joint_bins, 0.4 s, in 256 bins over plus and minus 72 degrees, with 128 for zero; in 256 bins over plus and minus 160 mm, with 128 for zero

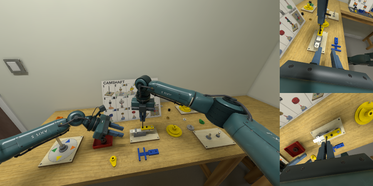R joints 87 12 -80 76 -95 99 68, 508 -21 955, -1 0 -100, -9 -100 0, 5. L joints 56 56 -66 108 -67 46 -52, 452 91 923, 11 -84 -53, -99 -14 0, 30. Torso joints 358. Base. Camera 120 -1 1315, 89 -1 -46, -1 -100 0

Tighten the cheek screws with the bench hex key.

128 128 128 128 128 128 131 1 128 128 128 128 128 128 128 69 128 128 128 128
